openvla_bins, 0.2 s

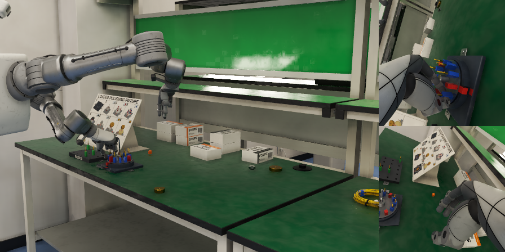R -113 -52 1840, -9 98 18, -22 -19 96, 40, tips 14 23 134, 26 79 135, 7 79 135, -11 43 71. L -354 131 1882, -2 76 65, -98 12 -17, 2, tips 17 -38 134, 17 -64 135, 7 -49 68, -11 -47 60. Base. Camera 515, 0 -98 -18

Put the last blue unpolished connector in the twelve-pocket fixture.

126 128 125 128 128 128 99 128 128 128 128 128 128 128 128 128 128 128 128 128 123 127 128 128 128 7 128 130 128 128 126 128 128 128 128 128 128 128 128 128 128
